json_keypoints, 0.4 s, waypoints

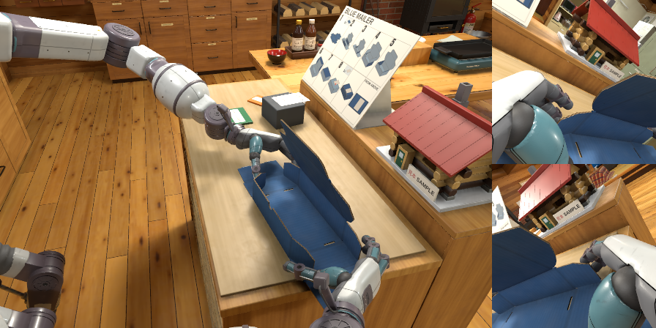R 828 -328 819, -6 93 -37, 100 7 0, 119, tips 21 -32 141, 30 147 142, 5 147 143. L 822 -36 822, 3 -93 -38, -100 -3 0, 99, tips 21 2 154, 31 -132 152, 6 -102 155. Base. Camera 538 -760 1388, 21 79 -57, 96 -26 -1
{"right": {"points": [836.1, -438.8, 863.4, 759.1, -332.3, 819.0, 897.8, -323.0, 818.5], "thumb": [21.1, -32.4, 140.8], "index": [30.1, 146.9, 142.4], "middle": [5.5, 147.2, 143.3]}, "left": {"points": [819.3, 74.8, 867.3, 763.0, -38.0, 822.1, 882.0, -34.6, 822.2], "thumb": [20.6, 2.3, 154.3], "index": [30.7, -131.9, 152.2], "middle": [5.8, -102.5, 154.5]}, "base": [0.0, 0.0, 0.000]}

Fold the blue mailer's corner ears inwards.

{"right": {"points": [836.3, -443.2, 863.5, 759.2, -336.8, 819.0, 897.8, -327.4, 818.4], "thumb": [21.5, -31.4, 141.1], "index": [30.0, 147.7, 141.9], "middle": [5.5, 147.4, 143.3]}, "left": {"points": [819.4, 74.9, 867.2, 764.1, -38.0, 822.1, 881.1, -34.5, 822.1], "thumb": [20.0, 0.7, 153.9], "index": [30.6, -131.8, 152.2], "middle": [5.8, -101.2, 154.4]}, "base": [0.0, -0.1, 0.000]}
